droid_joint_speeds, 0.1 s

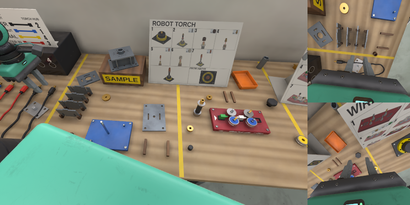R joints 99 37 -90 56 -87 99 -155, 753 -374 233, 0 0 -100, -10 -99 0, 42. L joints 111 111 -98 124 93 -103 -62, 313 556 167, 0 -5 -100, -97 -23 1, 28. Torso joints 572. Base. Head 21 53. Camera 123 27 554, 56 21 -80, 36 -93 0

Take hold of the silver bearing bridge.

[-0.01, 0.00, 0.00, 0.01, 0.00, -0.01, 0.00, 0.62, -0.57, 0.21, 0.36, -0.44, -0.14, 0.22, -0.70, 0.75, 0.008, 0.000, 0.000, 0.00, 0.00, 0.00]
